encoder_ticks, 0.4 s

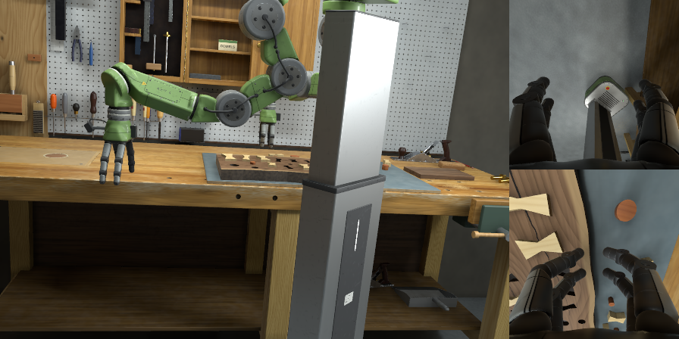R joints 22 -8 82 19 38 -114 59, 499 -366 970, -1 0 -100, 73 -69 -1, 27, tips 18 -22 146, 18 21 146, -18 21 147, -18 -21 147. L joints 51 -29 73 63 51 -136 131, 310 479 983, 0 0 -100, 65 -76 0, 126, tips 18 74 147, 18 -74 147, -18 -74 147, -18 74 147. Torso joints 839. Base. Camera -830 1227 1315, 64 -74 -22, -74 -67 8
2298,1954,2976,2267,2477,748,2722,27,18,-22,146,18,21,146,-18,21,147,-18,-21,147,2626,1719,2875,2765,2629,499,3541,126,18,74,147,18,-74,147,-18,-74,147,-18,74,147,839,0,0,2048

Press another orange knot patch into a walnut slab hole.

2354,2054,2931,2187,2458,788,2977,28,18,-22,146,18,22,147,-18,21,147,-18,-22,147,2626,1719,2875,2765,2629,498,3541,126,18,74,147,18,-74,147,-18,-74,147,-18,74,147,839,0,0,2048
